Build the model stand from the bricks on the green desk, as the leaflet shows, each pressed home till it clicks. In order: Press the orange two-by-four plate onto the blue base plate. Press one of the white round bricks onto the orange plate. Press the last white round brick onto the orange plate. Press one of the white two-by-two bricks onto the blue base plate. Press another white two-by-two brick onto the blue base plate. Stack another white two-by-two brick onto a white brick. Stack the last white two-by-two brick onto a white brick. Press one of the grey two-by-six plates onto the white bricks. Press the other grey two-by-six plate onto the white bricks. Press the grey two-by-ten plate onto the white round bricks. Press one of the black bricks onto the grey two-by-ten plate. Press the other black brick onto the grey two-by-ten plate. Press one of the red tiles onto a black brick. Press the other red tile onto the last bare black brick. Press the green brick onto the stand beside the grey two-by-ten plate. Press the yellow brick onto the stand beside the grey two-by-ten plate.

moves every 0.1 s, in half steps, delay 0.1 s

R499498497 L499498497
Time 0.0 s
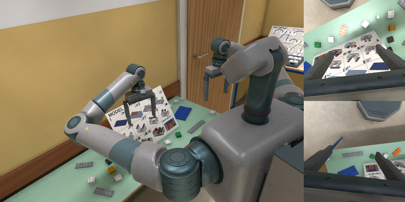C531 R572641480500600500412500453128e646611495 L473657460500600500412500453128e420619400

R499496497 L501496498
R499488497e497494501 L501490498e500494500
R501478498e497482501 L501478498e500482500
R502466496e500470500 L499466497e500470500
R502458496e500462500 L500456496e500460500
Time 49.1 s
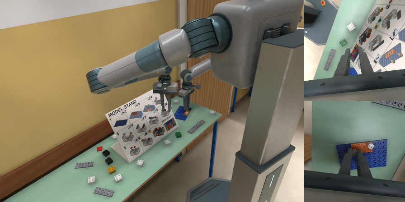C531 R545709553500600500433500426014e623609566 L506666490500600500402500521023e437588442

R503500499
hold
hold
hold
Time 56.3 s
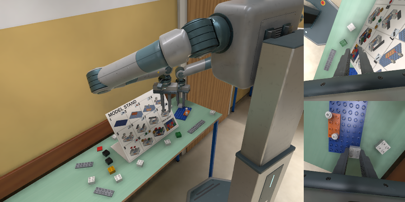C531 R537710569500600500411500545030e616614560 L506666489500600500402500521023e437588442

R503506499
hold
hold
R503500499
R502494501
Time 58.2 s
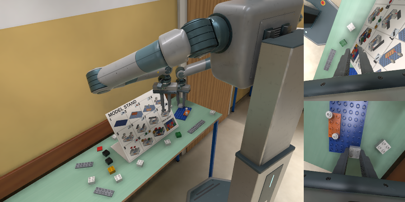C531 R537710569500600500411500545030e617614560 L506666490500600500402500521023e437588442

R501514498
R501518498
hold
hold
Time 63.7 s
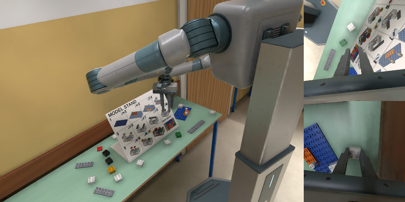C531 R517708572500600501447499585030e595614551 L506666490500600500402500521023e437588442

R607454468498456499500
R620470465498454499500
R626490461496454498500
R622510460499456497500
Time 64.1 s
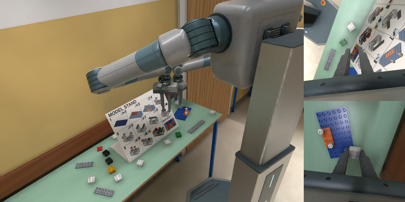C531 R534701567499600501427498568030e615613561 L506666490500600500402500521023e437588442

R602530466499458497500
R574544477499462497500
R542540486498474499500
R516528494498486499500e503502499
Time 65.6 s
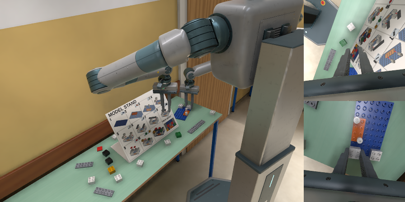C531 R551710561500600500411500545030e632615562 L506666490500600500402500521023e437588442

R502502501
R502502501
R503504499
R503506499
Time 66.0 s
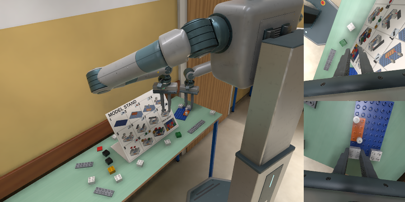C531 R551710561500600500411500545030e632615562 L506666490500600500402500521023e437588442

R503510499
R503514499
R503520499
hold
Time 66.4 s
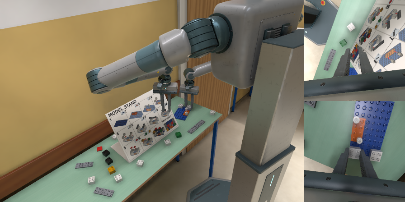C531 R551711561500600500411500545030e631616562 L506666490500600500402500521023e437588442

hold
R503508499
R505502498
R505500498
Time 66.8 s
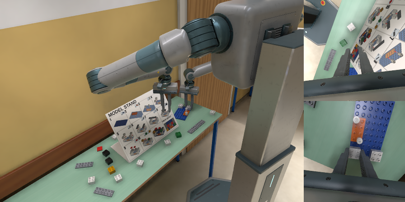C531 R551711561500600500411500545030e631616561 L506666490500600500402500521023e437588442

hold
hold
hold
R503500497500500500515
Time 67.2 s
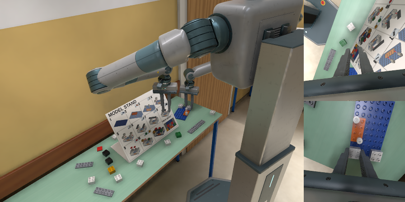C531 R551711561500600500411500545030e632616562 L506666490500600500402500521023e437588442

R503500499500500500509
hold
hold
hold
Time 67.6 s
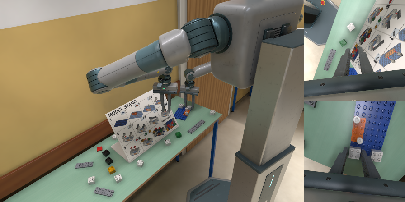C531 R551711561500600500411500545039e632616561 L506666490500600500402500521023e437588442

hold
R501486498
R502466496
R517448488500502500506
R544440476500504500500e548478520
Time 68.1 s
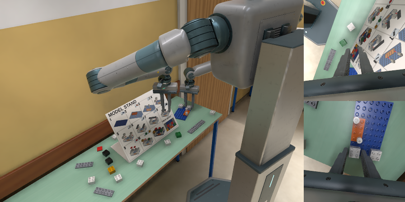C531 R551708561500600500411500545039e632615562 L506666490500600500402500521023e437588442

R572448463500508500500e572482516
R592464454500510500500e587488507
R603482449500512500500e595496495
R607494446500512500500
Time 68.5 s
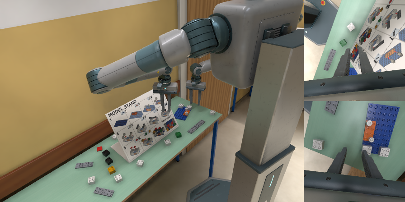C531 R563700555500600500413500549045e643612565 L506666490500600500402500521023e437588442

R609504445500514500500
R609512445498514499500
R599524453498510499500
R575534466498506499500
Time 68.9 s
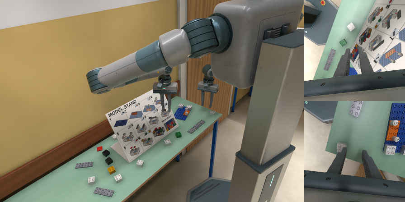C531 R582701546500600500417499556045e661613561 L506666490500600500402500521023e437588442

R546534482500504500500e531502486
hold
hold
hold
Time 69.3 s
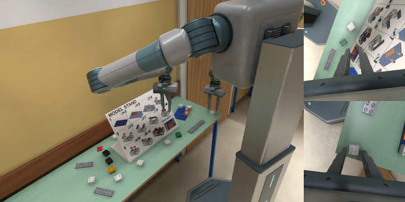C531 R589706542500600500418499558045e669613558 L506666490500600500402500521023e437588442

hold
hold
R503510497
R506520496500498500500
R506530496
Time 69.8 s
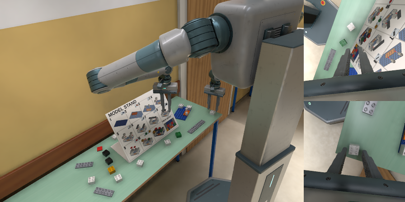C531 R589706543500600500418500558045e669613558 L506666490500600500402500521023e437588442

R503530499
R500524500
R502514501
hold
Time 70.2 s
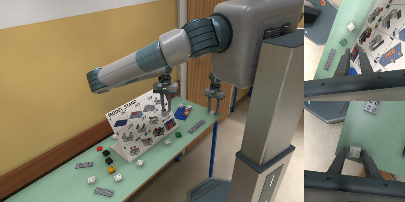C531 R590712542500600500418500557045e669615556 L506666490500600500402500521023e437588442

hold
R501500498
R501500498500500500460
R501500498500500500460
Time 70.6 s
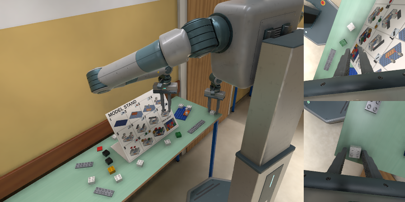C531 R590712542500600500418500557043e669615556 L506666490500600500402500521023e437588442

R501498498500500500470
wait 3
R489478490
R472458478
R440450454500496500500e445512510
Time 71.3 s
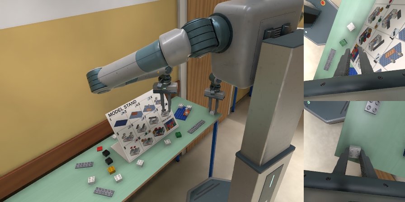C531 R589711542500600500418500557030e669616556 L506666490500600500402500521023e437588442

R413456436500492500500e410526505
R390466429500490500500e382536498
R377474437500490500500e369536492
R371484456500490500500e364528490
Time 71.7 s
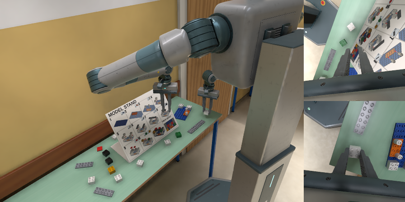C531 R574704532500600500416500554030e656619557 L506666490500600500402500521023e437588442

R369492474500488500500e364516490
R368498499500488500500
R374504519500490500500
R393516526499492502500
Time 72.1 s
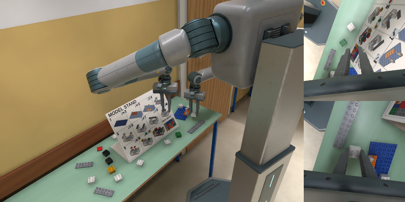C531 R551703528501600500412501548030e633623555 L506666490500600500402500521023e437588442

R419528527
R455530517
R481522509
R498514504
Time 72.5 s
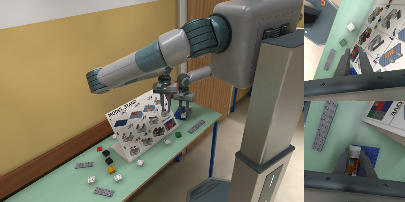C531 R537707533501600499411501545030e619623553 L506666490500600500402500521023e437588442

R502508501
R504504502502500501500
hold
hold
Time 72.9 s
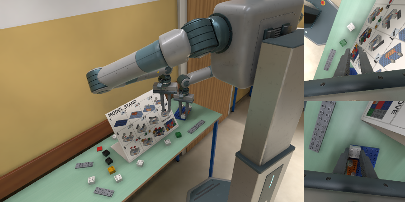C531 R537709533500600500411500545030e618624552 L506666490500600500402500521023e437588442

hold
R504500500
R504502500500498500500
R504504502
R502506501
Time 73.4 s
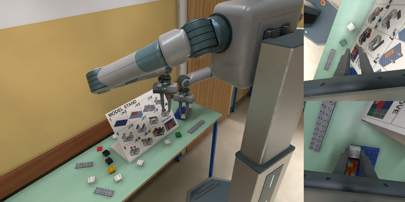C531 R537709533500600500411500545030e619624552 L506666490500600500402500521023e437588442

R502506501
R500506500
R502508501e495498502
R502512501
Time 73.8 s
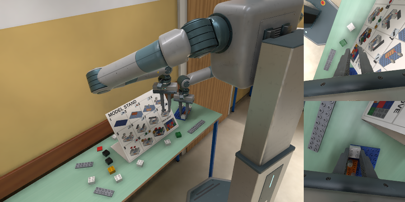C531 R537710533500600500410500545030e619624552 L506666490500600500402500521023e437588442

R502518501
R500522500
hold
hold
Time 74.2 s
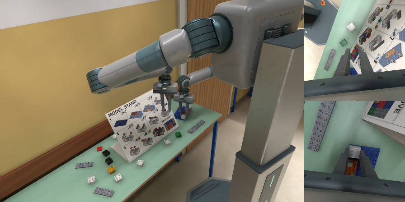C531 R537710533499600500410499544030e618623552 L506666489500600500402500521023e437588442

R502506501
R504500502
hold
hold
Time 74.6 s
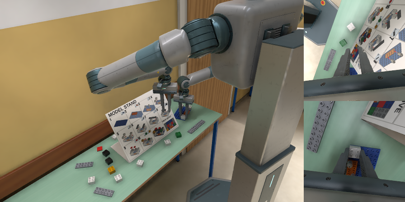C531 R537711533500600500410500545030e618624552 L506666490500600500402500521023e437588442

R504498500
hold
hold
hold
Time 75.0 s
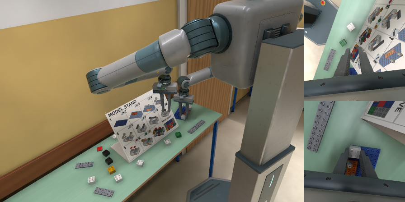C531 R537711534500600500410500544030e618624552 L506666490500600500402500521023e437588442

R503498499500500500514 L503496497500486500523
R503494499500500500509 L503494495500472500500
R502472501 L502498490500460500500
R505444503 L502504486500456500500
R515412500e514470533 L501510483500454500500
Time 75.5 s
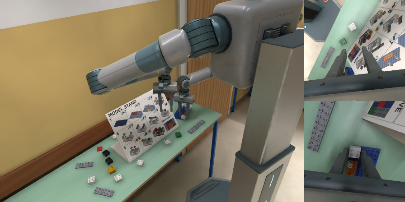C531 R538711534500600500410500544039e618623552 L506665489500600500401500511046e437589441

R529394498e523462541 L501512483499454502500
R547386502e538458546 L502516481499454502500
R566390504e552458546 L502520481499454502500
R584400510 L503524479502454501500
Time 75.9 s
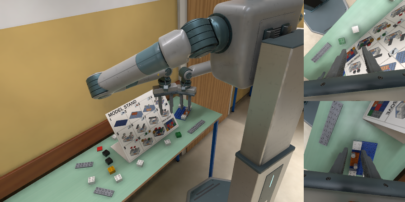C531 R541694534499600500410499544039e623618558 L506668486500600499402500480046e438592438

R596410507 L505528480502452501500
R607422507 L505532480502452501500
R616432507 L504534482500454500500
R621440510e608458524 L502534481500454500500
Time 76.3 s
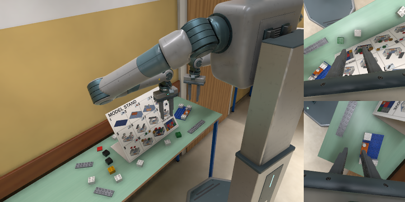C531 R556677535499600500410499545039e636612565 L506673483500600500412500453046e439596432

R625448511e614454520 L502534481500454500500
R627454512e619450513 L503534479500454500500
R626464510 L502536481502454501500
R609478506 L500536485502454501500
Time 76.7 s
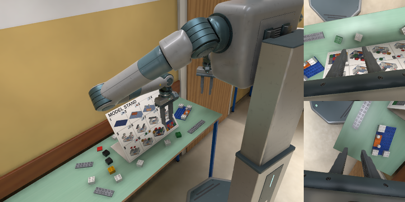C531 R577668537499600500410499544039e656604568 L506679480500600500428500430046e441601427

R585494502 L500538487502454501500
R551502499 L498538486500454500500
L498538486500454500500
R507500499 L498538486500454500500
